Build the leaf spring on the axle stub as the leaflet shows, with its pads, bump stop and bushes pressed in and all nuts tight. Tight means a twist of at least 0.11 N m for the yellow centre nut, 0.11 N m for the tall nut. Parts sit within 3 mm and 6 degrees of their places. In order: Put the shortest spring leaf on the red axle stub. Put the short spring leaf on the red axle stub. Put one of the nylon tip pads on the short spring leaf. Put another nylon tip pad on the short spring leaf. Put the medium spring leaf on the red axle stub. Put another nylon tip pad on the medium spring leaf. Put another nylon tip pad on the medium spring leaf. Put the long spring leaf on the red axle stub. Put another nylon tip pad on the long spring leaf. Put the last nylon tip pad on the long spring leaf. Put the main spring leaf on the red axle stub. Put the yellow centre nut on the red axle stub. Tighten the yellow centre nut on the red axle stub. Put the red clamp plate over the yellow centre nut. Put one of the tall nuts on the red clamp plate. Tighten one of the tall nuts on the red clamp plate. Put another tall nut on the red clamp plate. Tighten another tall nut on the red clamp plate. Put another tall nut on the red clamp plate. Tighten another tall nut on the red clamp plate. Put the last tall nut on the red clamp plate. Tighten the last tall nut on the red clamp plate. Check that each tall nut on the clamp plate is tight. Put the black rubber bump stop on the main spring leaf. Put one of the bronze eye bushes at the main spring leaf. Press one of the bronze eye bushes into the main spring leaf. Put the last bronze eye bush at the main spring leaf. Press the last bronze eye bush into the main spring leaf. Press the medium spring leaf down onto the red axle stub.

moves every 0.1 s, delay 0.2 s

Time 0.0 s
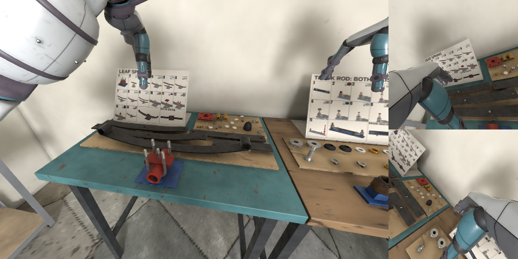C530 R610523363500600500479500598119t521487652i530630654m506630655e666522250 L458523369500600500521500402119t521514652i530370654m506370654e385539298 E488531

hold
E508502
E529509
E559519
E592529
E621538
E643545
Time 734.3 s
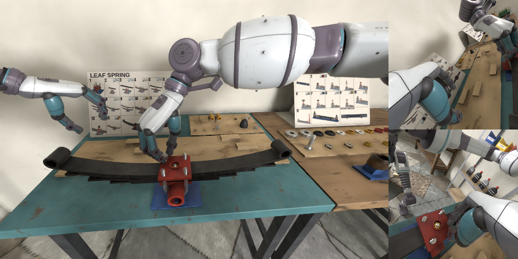C531 R475566331502600500417502444006t521542653i534571654m509566653e596502314 L412554356519596518431526432057t521481653i530403655m506404655e329522232 E496531

R500499498500540502500
R500498498501535501500e497444467
R500499498501529501500e490451471
R499499498501525500500e493470481
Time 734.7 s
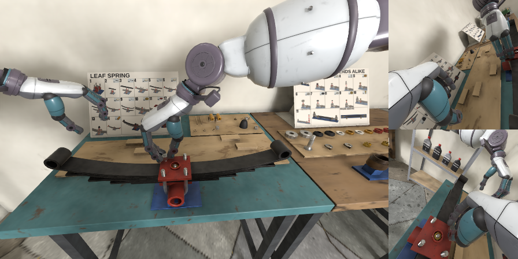C531 R475567331500600499400500503006t521542653i534571655m508566654e605485302 L412555356519596518431526432057t521481653i530403655m506404655e328522232 E496531

R499499498500523500500e499489492
R499499498500523500500e501497497
R499499498501525500500e499498499
R499499498501527500500t504516495e497499501
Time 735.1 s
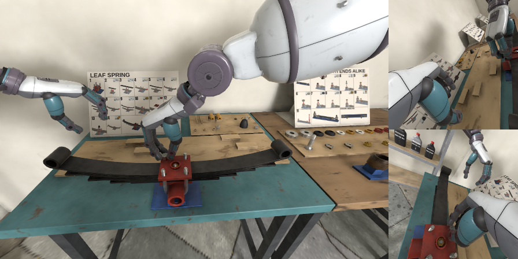C531 R475566331500600499408501539006t521542653i534571655m508566654e602472294 L412554356519596518431526432057t521481653i530403655m506404655e329522232 E496531

R499499498501528500500e496504506
R498500498501531500500e494513514
R498500498501537500500e488523524
R498500498500542500500e480531532
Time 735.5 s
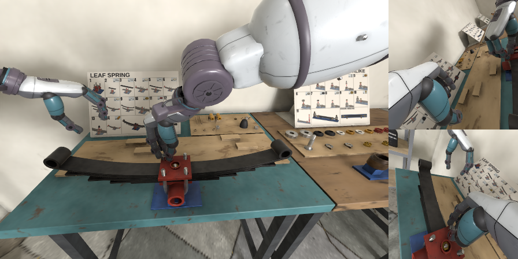C531 R475566331500600499430500572006t521542653i534571655m508567654e602473295 L412554356519597518431526432057t521481653i530403655m506404655e329522232 E496531

R498500498500546499500e468532536
R498500498500548499500e457532537
R498500499501550499500e449521531
R498500499501551499500
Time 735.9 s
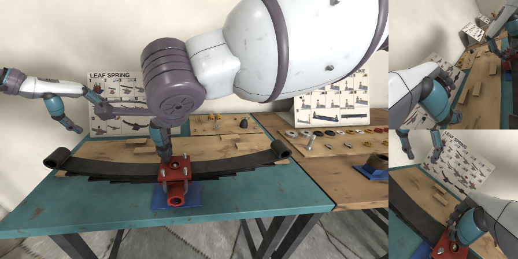C531 R475566330499600499485501599006t521543653i534572655m508566654e595484307 L412555356518597518431526432057t521481653i530403655m506404655e328522232 E496531

R498500499500551498500e442492512
R498500500500551498500
R498500500500551498500i498490496m500496498e449484501
R498500500500548498500e455478495
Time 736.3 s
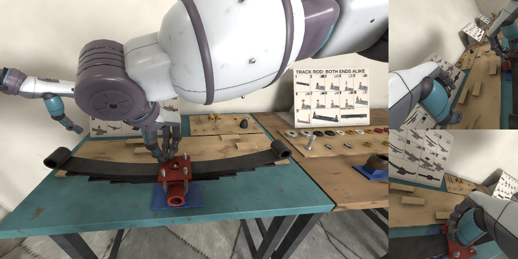C531 R475567330498600500556501583006t522543653i534572655m508566653e575488316 L412555356519597518431526432057t521481653i530403655m506404655e329522232 E496531

R499499500500531499500
R499499501500512499500
hold
hold
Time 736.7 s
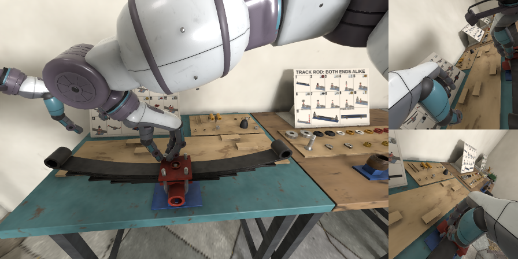C531 R475567330499600500591501542005t522543653i534572654m509567654e559483316 L412555356519596518431526432057t521481653i530403655m506404655e329522232 E496531

Rt502511497i498492498m500497499
Rt501504499i499497499m500499500
Rt500499500i500500499m500501500
Ri500500499
Ri500501500m500501500
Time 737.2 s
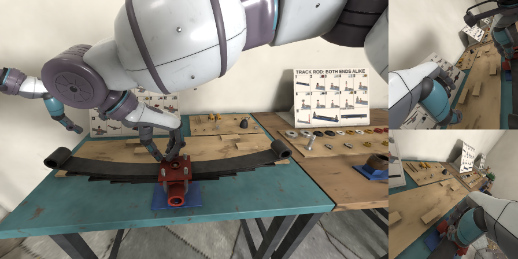C531 R475567330500600500591500541006t522543653i534573655m509567654e558483316 L412555356519596518431526432057t521481653i530403655m506404655e329522232 E496531

Rt500499500i500501500m500502500
Rt500497500i500503500m500504500
Rt500494500i500506500m500510500
R500500500m500513500
Rt500498500i500503500
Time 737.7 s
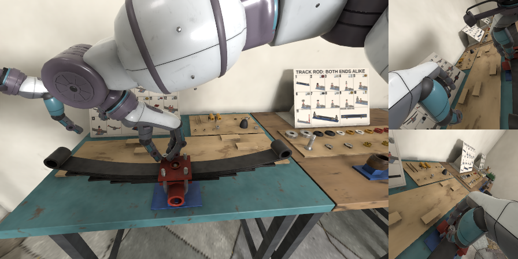C531 R475566330500600500591500541013t522539653i534575654m508570654e558483316 L412555356519597518431526432057t521481653i530403655m506404655e329522232 E496531

Rm500503501
Rt500501500
R501499500500497500500
R501498501500478500500e515497497
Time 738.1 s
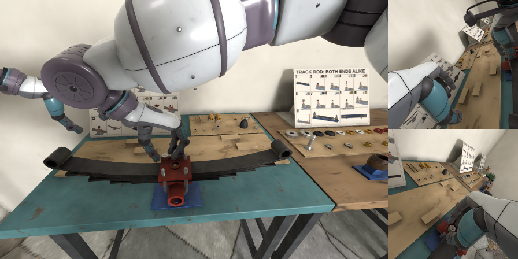C531 R475566330500600500591500541023t522536653i534580654m509581654e558483316 L412555356519597518431526432057t521481653i530403655m506404655e329522232 E496531

R500498501500457500500
R501498499500447500500e544502494
R501498499500445501500
R500499500500444501500e560513492
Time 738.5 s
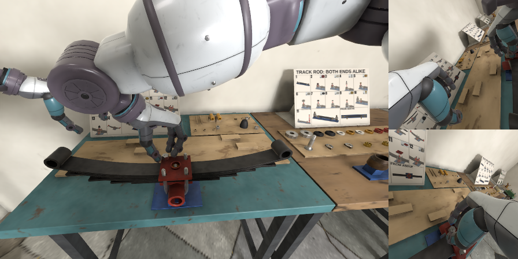C531 R475566331500600500567500574022t522537653i534580654m509580655e564482315 L412555356519596518431526432057t521481653i530403655m506404655e329522232 E496531

R500500500500444501500
R501499499500446501500e563525489
R501500500500449502500
R501500500500453502500e552530489
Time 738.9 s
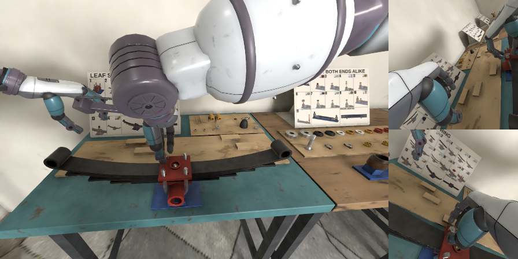C531 R475566330502600500494500600022t522537653i534580654m509580655e586487312 L412555356519596519431526432057t521481653i530403655m506404655e329522232 E496531

R501500500499456502500
R500499500499458502500e532526492
R500501500499461502500
R500501501499463502500
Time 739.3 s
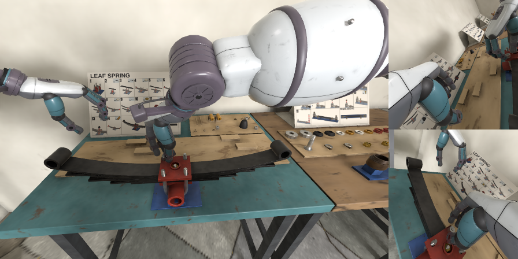C531 R475566330502600500433501574022t522537653i534580654m509580655e606499308 L412555356519596519431526432057t521481653i530403655m506404655e329522232 E496531

R500501501499463501500
R500501501499463501500e501527507
R500501500499463501500
R499501500499462500500
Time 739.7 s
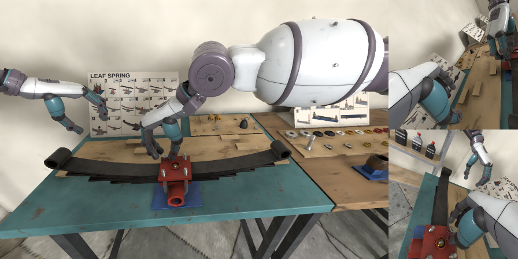C531 R475566330501600501404501528022t522537653i534580654m509580655e613509308 L412555356519596518431526432057t521481653i530403655m506404655e328522232 E496531

R499500500499459500500e480529518
R499501500498457500500
R499501500498453500500e464523522
R499502500499448499500
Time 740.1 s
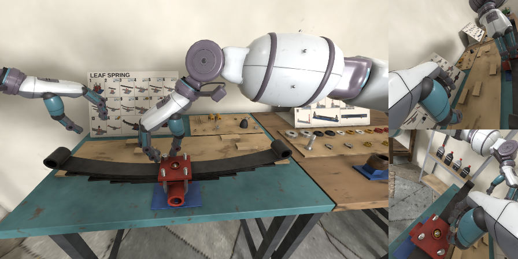C531 R475566330500600501404500472022t522537653i534580654m509580655e609521313 L412555356519597518431526432057t521481653i530403655m506404655e329523232 E496531

R499500500500445499500e447514524
R498500499499445498500
R498500498500445498500e442503518
R498499499500444498500e443494514
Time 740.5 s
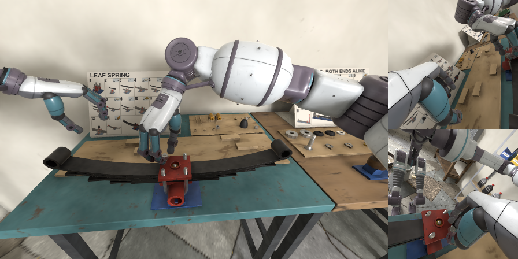C531 R475565330499600501449500414022t522537653i534580654m509580655e592529322 L412554356518597518431526432057t521481653i530403655m506404655e329522232 E496531

R499500499500444498500e448470508
R499502500500444498500e455446500 Le500501500
R500501501501444498500e461429492
R503502501501444498500i501498500e466436488 Le499500499
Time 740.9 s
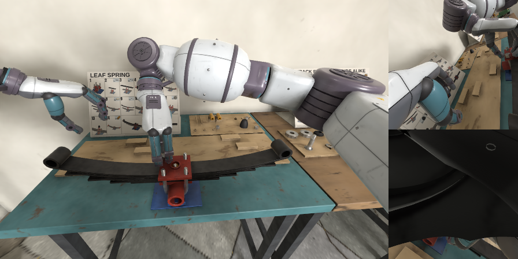C531 R474566330498600500526500403023t522537653i533580654m509580655e571527328 L412555356519597518431526432057t521481653i530403655m506404655e329522232 E496531

R502501500501458498500e476456490
R501499499501480498500
hold
hold
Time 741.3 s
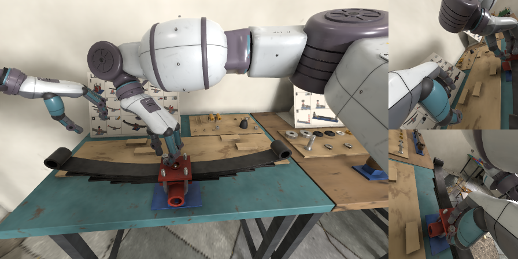C531 R475567331500600499580500440022t522537653i534579655m509580655e558504325 L412555357519596518431526432057t521481653i530403655m506404655e329523232 E496531

hold
Rm501499500
Rt500501500i500498500m501498500
Rt500504500i500495500m500495500
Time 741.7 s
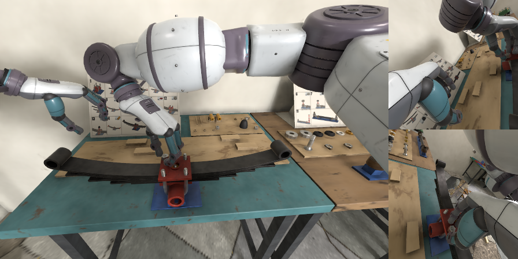C531 R475567330501600500581500441022t522537653i534579655m509580655e557502324 L412555356519597518431526432057t521481653i530403655m506404655e329522232 E496531

Rm500495500
Rt500504500i500495500m500495500
Rt500499500i500495500m500495500
Ri500495500m500495500
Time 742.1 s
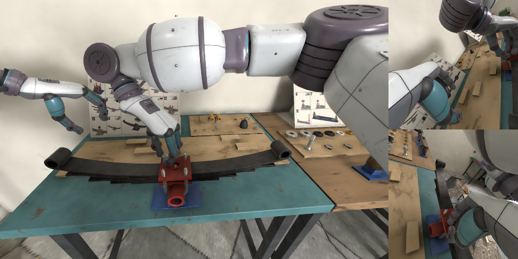C531 R475567330501600500581500441014t522539653i534574655m509575655e557502324 L412555356519597518431526432057t521481653i530403655m506404655e329522232 E496531

R500500500i500499500m500495500
Rm500494500
Rt500501500i499498499m500499499
Rt501510498i499493498m499496498
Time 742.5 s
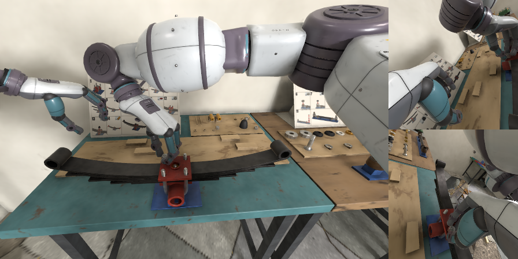C531 R475567330501600500581500441011t522538653i534572655m509569655e557502324 L412555356519597518431526432057t521481653i530403655m506404655e329522232 E496531

R500500500500504501500t501515496i498491497m499495496
R500500500500522501500t501515496i498491497m499494497e508497498
R500500500500541500500t501516495i498490497m500494497
R500500500500550500500t502519494i498488496m500494497e525498497
R500500500500551501500t503522492i497487495m500493496e532497495
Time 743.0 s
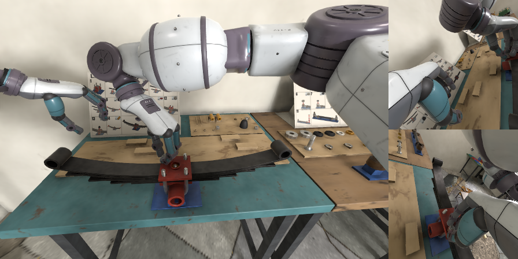C531 R475567330500600500573500431006t521541653i534571655m508566653e558501324 L412555356519596518431526432057t521481653i530403655m506404655e329522232 E496531

R500500500500551501500t503524491i497486494m499491495
R500500500499552501500t503527490i496485494m499490495e548520497
R501500500499552501500e554527496
R501499499500552502500
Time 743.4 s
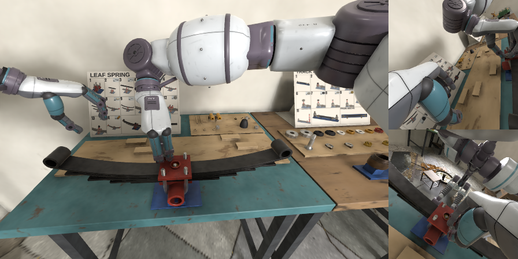C531 R475566330501600501508501400005t522542653i534569654m509565653e570500322 L412554356519597518431526432057t521481653i530403655m506404655e329522232 E496531

R501499498500551501500m499491496e551495481
R500499498500551501500e547481475
R501499498500551501500e542473471
R501499498500550501500e535465468
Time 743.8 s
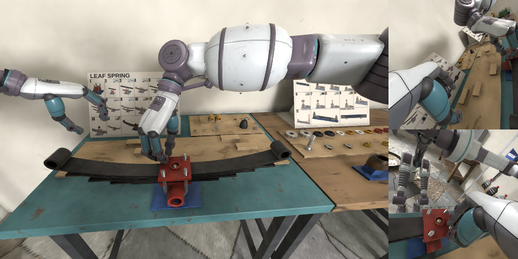C531 R474567331501600501438501422004t522542653i534570655m509565653e591506318 L412555356519597518431526432057t521481653i530403655m506404655e328522232 E496531

R501499497500545501500e523457468
R501499497500541501500
R500499497500536501500e499445467
R500499496501529501500
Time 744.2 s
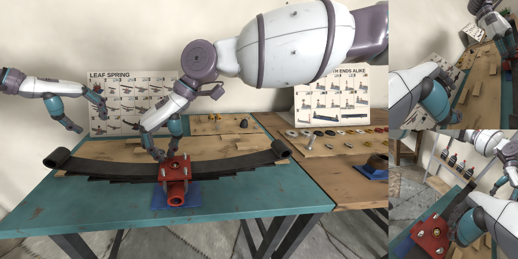C531 R475567331501600500402501481004t522542653i534570655m508565653e604491305 L412555356519597518431526432057t521481653i530403655m506404655e328522232 E496531

R500499496501524500500e493468480
R500499496500523500500e500490492
R500500496500523500500e502498498
R499500496500525500500t502526489i497484493m500492495e499498499
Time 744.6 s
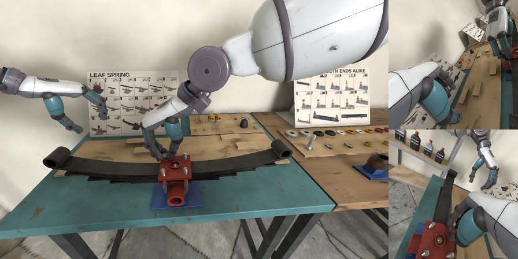C531 R475566331500600500404500526004t522542653i534570655m508565653e602472294 L412554356519596518431526432057t521481653i530403655m506404655e329522232 E496531

R499499496500527500500e497499501
R499499496500527500500e496505506
R498499497500530499500e494513514
R498499497500536499500e489523524
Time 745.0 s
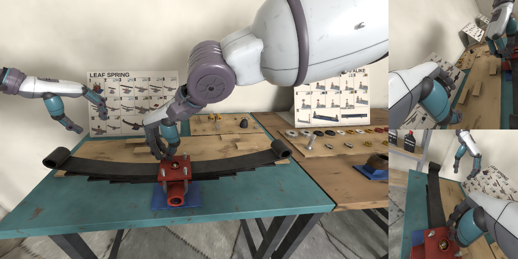C531 R475566331500600499419500559004t522543652i534570655m509566653e603471294 L412555356519597518431526432057t521481653i530403655m506404655e329522232 E496531

R498499498500542500500e481531532
R498500498500546500500e471537538
R498500499500548500500e459537538
R497500499500549499500e449522531
